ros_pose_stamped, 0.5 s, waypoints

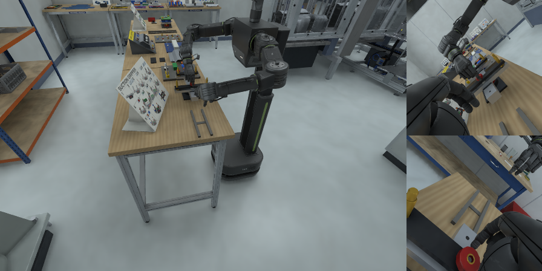R 444 48 1010, -2 1 -100, 0 100 1, 22, tips 13 16 104, 13 64 105, 5 37 58, -8 34 53, -18 34 48. L 445 355 1070, 0 -34 -94, -1 94 -34, 52, tips 13 -7 105, 20 -71 106, 6 -72 105, -9 -34 55, -18 -33 50. Base. Camera 655 1177 1595, -19 -71 -67, -97 23 2
right_pose: {position: {x: 0.4442, y: 0.0475, z: 1.0104}, orientation: {x: 0.001, y: -1.000, z: -0.007, w: 0.010}}
right_gripper: {position: 0.0223}
right_thumb: {thumb_x: 0.0125, thumb_y: 0.0159, thumb_z: 0.1041}
right_index: {index_x: 0.0132, index_y: 0.0642, index_z: 0.1053}
right_middle: {middle_x: 0.0054, middle_y: 0.0374, middle_z: 0.0579}
right_ring: {ring_x: -0.0084, ring_y: 0.0339, ring_z: 0.0527}
right_little: {little_x: -0.0181, little_y: 0.0340, little_z: 0.0475}
left_pose: {position: {x: 0.4450, y: 0.3553, z: 1.0702}, orientation: {x: 0.002, y: -0.985, z: 0.173, w: 0.003}}
left_gripper: {position: 0.0519}
left_thumb: {thumb_x: 0.0126, thumb_y: -0.0070, thumb_z: 0.1047}
left_index: {index_x: 0.0197, index_y: -0.0714, index_z: 0.1056}
left_middle: {middle_x: 0.0058, middle_y: -0.0717, middle_z: 0.1054}
left_ring: {ring_x: -0.0088, ring_y: -0.0342, ring_z: 0.0555}
left_little: {little_x: -0.0176, little_y: -0.0330, little_z: 0.0498}
base: {forward: 0.0000, left: 0.0000, turn_left: 0.000}

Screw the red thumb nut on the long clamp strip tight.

right_pose: {position: {x: 0.4445, y: 0.0482, z: 1.0097}, orientation: {x: 0.001, y: -1.000, z: -0.007, w: 0.010}}
right_gripper: {position: 0.0016}
right_thumb: {thumb_x: 0.0009, thumb_y: 0.0314, thumb_z: 0.1035}
right_index: {index_x: 0.0255, index_y: 0.0486, index_z: 0.1035}
right_middle: {middle_x: 0.0054, middle_y: 0.0374, middle_z: 0.0572}
right_ring: {ring_x: -0.0084, ring_y: 0.0339, ring_z: 0.0523}
right_little: {little_x: -0.0180, little_y: 0.0340, little_z: 0.0476}
left_pose: {position: {x: 0.4453, y: 0.3551, z: 1.0701}, orientation: {x: 0.002, y: -0.985, z: 0.173, w: 0.003}}
left_gripper: {position: 0.0521}
left_thumb: {thumb_x: 0.0127, thumb_y: -0.0066, thumb_z: 0.1047}
left_index: {index_x: 0.0197, index_y: -0.0716, index_z: 0.1056}
left_middle: {middle_x: 0.0058, middle_y: -0.0718, middle_z: 0.1054}
left_little: {little_x: -0.0174, little_y: -0.0330, little_z: 0.0498}
